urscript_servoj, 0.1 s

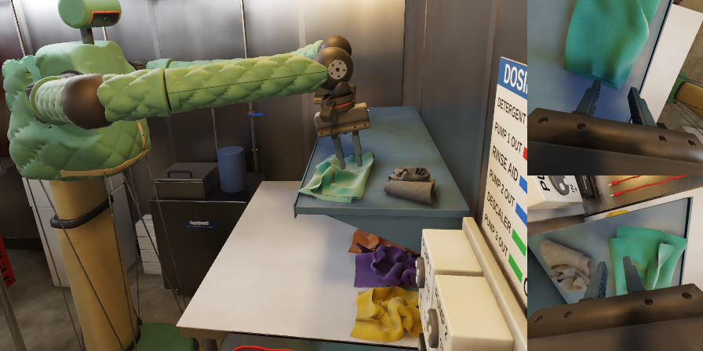R joints 99 43 -95 67 -88 83 -70, 1011 -417 1332, 18 1 -98, -98 -7 -18, 26. L joints 89 4 -76 60 87 -94 -31, 944 -168 1341, 1 -14 -99, -100 -7 0, 44. Torso joints 911. Base. Camera 1104 -1336 1646, -29 89 -34, 96 28 -8
servoj([1.7232, 0.7531, -1.6644, 1.1775, -1.5400, 1.4458, -1.2225]) # right
rq_move(195) # right
servoj([1.5613, 0.0748, -1.3322, 1.0483, 1.5102, -1.6413, -0.5359]) # left
rq_move(153) # left
set_torso([0.911])
set_base([0.000, 0.000, 0.0000])

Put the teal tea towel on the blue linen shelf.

servoj([1.7496, 0.7471, -1.6657, 1.1957, -1.5152, 1.5282, -1.2016]) # right
rq_move(185) # right
servoj([1.5945, 0.0614, -1.3346, 1.0069, 1.5093, -1.6931, -0.5509]) # left
set_base([0.000, 0.000, 0.0004])
